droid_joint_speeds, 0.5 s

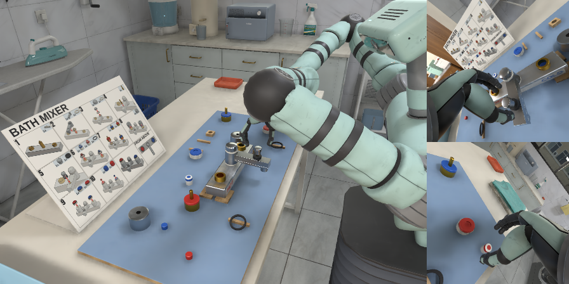R joints 137 79 -116 132 -135 119 -76, 451 -291 98, 0 0 -100, 31 -95 0, 54, tips 13 6 105, 20 72 105, 5 73 106. L joints 133 38 -89 113 122 -115 159, 468 -1 137, -1 4 -100, -94 -34 -1, 49, tips 12 -9 104, 20 -70 106, 6 -70 106. Torso joints 132. Base. Camera 264 759 587, 36 -79 -50, -92 -40 -3

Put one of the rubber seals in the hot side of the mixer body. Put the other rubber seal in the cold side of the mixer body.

[0.01, 0.00, 0.00, 0.00, 0.00, 0.01, -0.01, 0.33, 0.000, 0.000, 0.000, 0.000, 0.000, 0.000, 0.000, 0.000, 0.000, -0.17, 0.22, 0.19, 0.18, -0.17, 0.00, -0.28, 0.38, 0.000, 0.000, 0.000, 0.000, 0.000, 0.000, 0.000, 0.000, 0.000, -0.002, 0.000, 0.000, 0.000]
